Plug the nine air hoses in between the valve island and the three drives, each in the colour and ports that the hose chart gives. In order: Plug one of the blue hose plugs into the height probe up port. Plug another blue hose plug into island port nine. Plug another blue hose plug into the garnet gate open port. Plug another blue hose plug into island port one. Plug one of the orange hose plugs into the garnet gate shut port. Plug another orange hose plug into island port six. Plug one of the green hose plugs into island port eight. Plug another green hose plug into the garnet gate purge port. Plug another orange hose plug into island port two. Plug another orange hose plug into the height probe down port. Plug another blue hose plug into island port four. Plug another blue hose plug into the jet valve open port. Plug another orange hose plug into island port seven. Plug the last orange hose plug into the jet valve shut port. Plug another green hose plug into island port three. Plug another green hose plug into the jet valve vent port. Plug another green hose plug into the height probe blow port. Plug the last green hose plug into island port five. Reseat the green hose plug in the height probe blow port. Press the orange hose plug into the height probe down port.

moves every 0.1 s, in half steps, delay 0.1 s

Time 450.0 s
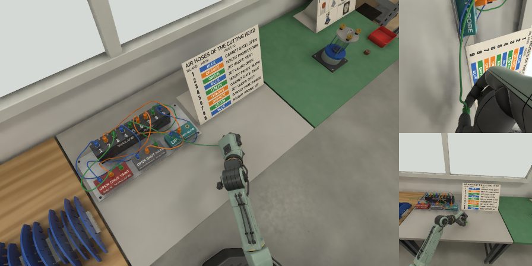C561 R560729363561566544448492585004t522538628i525568630m508554576r487552568e573716237

hold
R500500500
R500496500t500503499i501497499
R496478502499500502500
R489460505497502508500t500504499i501496499
R475450512493504517500t500505498i500495498m500500499r500500499
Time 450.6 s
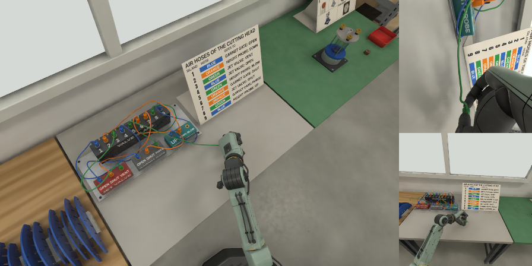C561 R560726363561566543448492585003t522538628i525568630m508553578r487551569e572716239

R461446519490506525500t500504499i500496498
R454454522489508531500t501505498i501495497
R454462522488508533500t501504499i501496498m500500499
R458464520488508533500
R459466518489508534500t501505498
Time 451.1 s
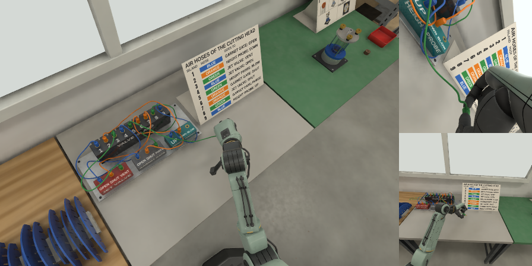C561 R547714368543584532457488589003t522538628i525568630m508553577r487551568e566709256

R460470516489508534500t500505498
R462474518488508533500
R462474518488508533500t500504499
R463476516489508534500
R464478514490506532500t501505498i501495497
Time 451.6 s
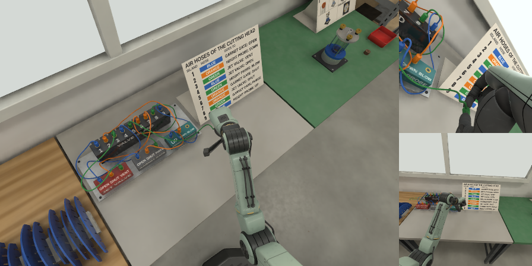C561 R536707372519596521467486594003t521538628i525568630m508553576r487551568e564703266

R461478515490506532500i501495498
R462478518489508534500t501504499i501496498
R462478518489508534500
R459482518489508534500t501505498i501495497
R454490518489508531500t501507498i501494497r500501499
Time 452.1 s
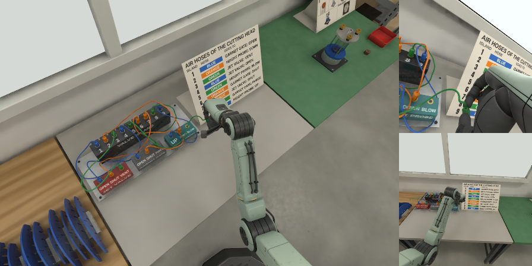C561 R524701376489599510478488597003t522538629i525568630m508553576r487551568e563697275

R453502519490508532500t501508497i501493496
R453516519489508534500i501492496
R455528520489508534500t501509496i501491495m500501499
R458538520490508532500
R468552515492506530500
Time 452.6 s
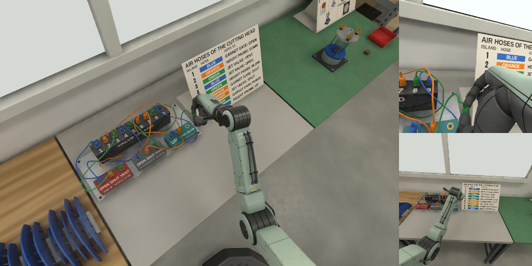C561 R509702381460592501489494599003t522539629i525568630m508554576r487552567e563694278

R482560509494506527500
R495556504497506515500
R500544500498502506500
R500524500501500503500t501507497i501492496
Rt501504498i501495497
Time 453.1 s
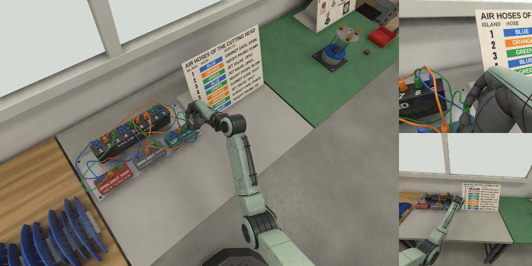C561 R504716383444582497494499600003t521539629i525568630m508554575r487552567e565697275

R501502498i501496498
Rt500504499m500499501
R500502500t500505498i501495497r500499501
R500510500502500501500t500506498i501494497r500499500
R501516498502500504500t501506498
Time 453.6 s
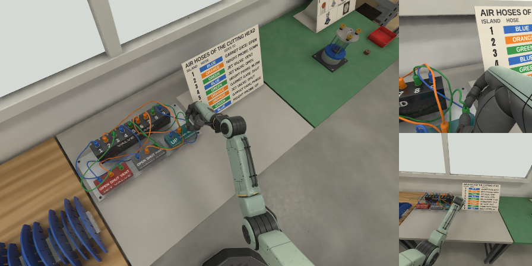C561 R504717383443582498494498600003t521538629i525568630m508554576r487552568e565698275

R502516497
R501512498m500501499
R500512500
R500512500
R498512499t501507497i501493496
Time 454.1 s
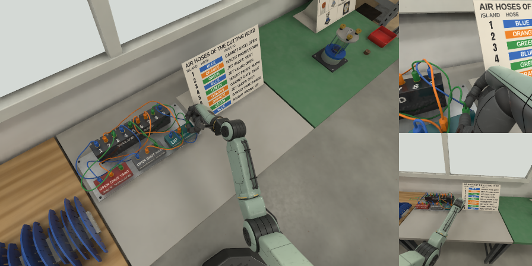C561 R504720383442581499494497600003t521539629i525568630m508554576r487551567e566699273

R497514498t501509496i502491495
Rt501510496i502490495
Rt501511496i502489494
Rt501512495i502488493r500501500
Rt501513495i502487493
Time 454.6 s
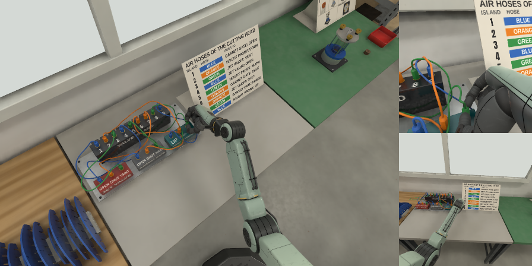C561 R504722383442581499494497600003t522539628i525568630m508554575r487551567e566699273

Rt502515494i503486492
Rt502516493i502485491
R498508499
R498512499i503484490
R497516498
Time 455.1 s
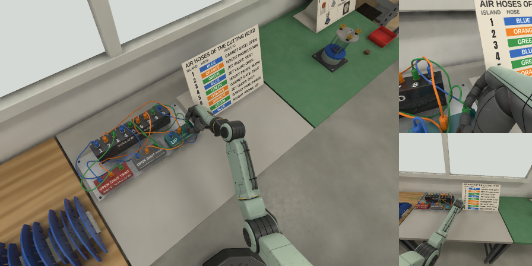C561 R504722383442581499494497600003t521539628i525568630m508554575r487552567e566699273

R497520498i503484490
R494524498
R494528498
R494528498
R494522498
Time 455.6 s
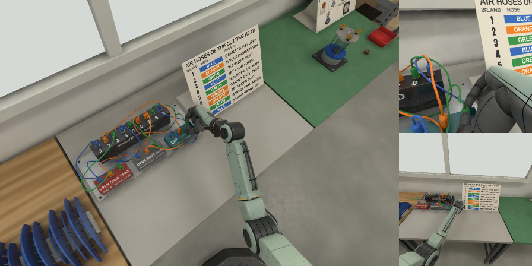C561 R504723383442581499494497600003t521539628i525567630m508554575r487552567e566699273

hold
R498510499
R501498498
R500496500
Rt502514494i503486491
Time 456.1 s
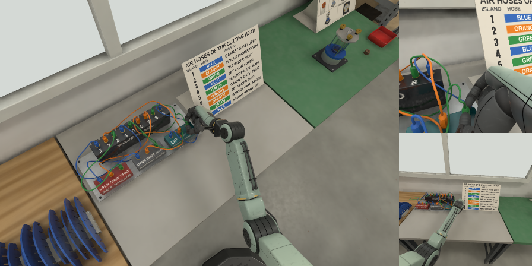C561 R504723383442581499494497600003t521539628i525567630m508554575r487552567e566699273

Rt502512495i503488492
Rt501510496i502489493
Rt501508497i501491495
Rt500503499i499497498
Rt501500500i501500500
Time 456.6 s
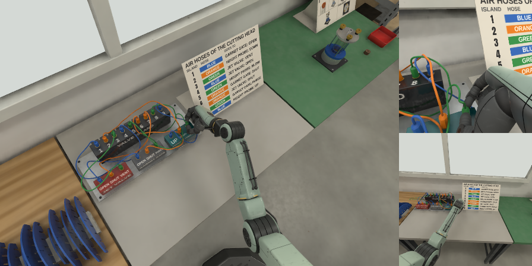C561 R504723383442581499494497600003t520539628i525567630m508554575r487552567e566699273

R499496497t501499500i500501500
R499492497t501499500i500501500
R504476498t501498500i500501499
R510458499t500496500i499503499
R514438500t500494500i498509499m500499504r500498503
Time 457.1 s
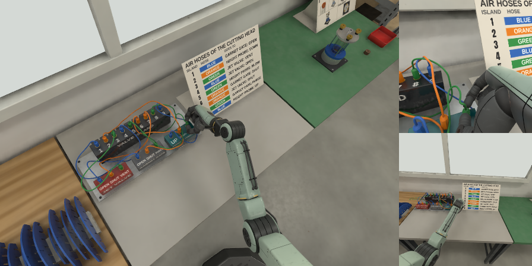C561 R504719383442581499494497600006t521537628i525569630m508554575r487552567e566699273

R516422501500498500500t500491502i498512500m500498508r500497507
R514408500498496499500t501490502i499512500m500498509r500497508
R516410491497494498500t500490501i499511500m500499509r500498507
R530436462498492499500t499491504i499510502r500499505
R546472432498492499500t499495502i498507502m500500504r500500504
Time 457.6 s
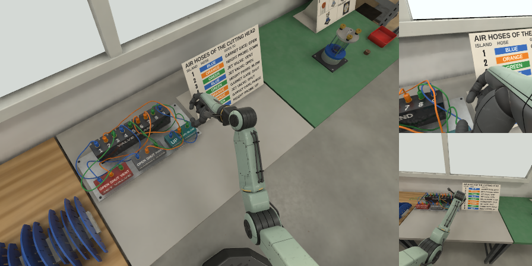C561 R508699382442582497492498600024t522525630i523584630m508552585r487548576e566695279

R555508422497492498500t500499501
R552534426497492498500t500501498
R544552438497494498500
R537560448497494498500
R532558456497494501500
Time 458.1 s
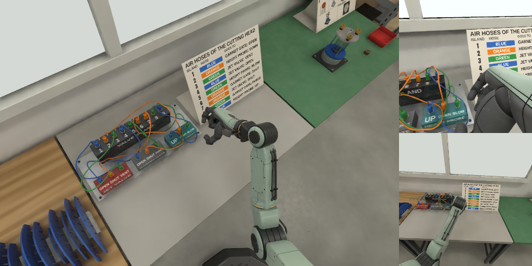C561 R523703362445583493486499599031t521521631i521591632m508552589r487548580e575706263

R526550462497496501500
R522540471
R516532480
R508518488
hold
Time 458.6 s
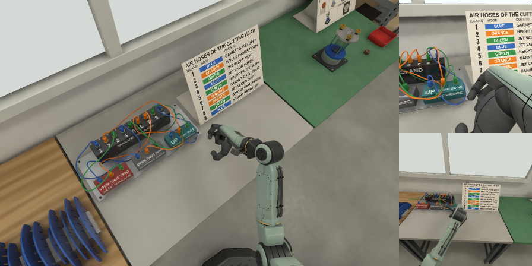C561 R528714354444583491484500599031t521521631i521591632m508552589r487548580e578711254

R500500500
hold
R500498500501498498500t501502498i500498498
R499480502502498497500t501505498i501495498
R495462504506498492500t501508499i501491499
R483462508510494482500t501510500i501490500
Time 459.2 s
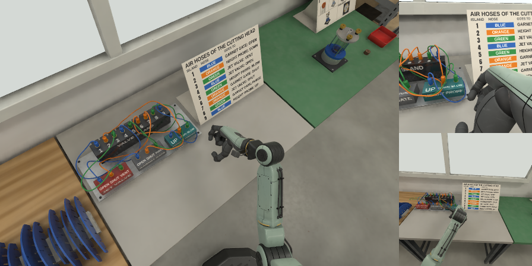C561 R529713353446583491483499599028t521523629i522589630m508552589r487548580e578711255

R469472513513490473500i501490500
R466480515516490470500t500506500i500495500
R466486515517490471500t500500499i500499500
R468490512517490471500t501499498i501496498m500500499r500500499
R471490511517490471500t500496500i500499500m500500501r500500501
